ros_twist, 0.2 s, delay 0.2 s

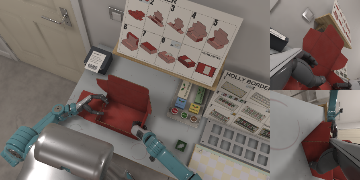R 391 -80 879, 63 5 -78, -6 100 1, 3, tips 15 37 123, 21 55 123, 4 56 123. L 378 127 935, 8 -99 -10, -98 -6 -19, 42, tips 20 -20 125, 21 -76 125, 5 -79 125. Base. Camera 24 -215 2281, 35 17 -92, 44 -90 0

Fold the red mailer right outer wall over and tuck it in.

right_twist: {linear: {x: 0.000, y: 0.000, z: 0.000}, angular: {x: 0.00, y: 0.00, z: 0.00}}
right_gripper: {position: 0.008}
right_thumb: {thumb_x: -0.002, thumb_y: -0.014, thumb_z: 0.000}
right_index: {index_x: -0.001, index_y: 0.013, index_z: 0.001}
right_middle: {middle_x: -0.001, middle_y: 0.014, middle_z: 0.001}
left_twist: {linear: {x: 0.000, y: 0.000, z: 0.000}, angular: {x: 0.00, y: 0.00, z: 0.00}}
left_gripper: {position: 0.045}
left_thumb: {thumb_x: 0.000, thumb_y: 0.000, thumb_z: 0.000}
left_index: {index_x: 0.000, index_y: 0.000, index_z: 0.000}
left_middle: {middle_x: 0.000, middle_y: 0.000, middle_z: 0.000}
cmd_vel: {linear: {x: 0.000, y: 0.000}, angular: {z: 0.00}}
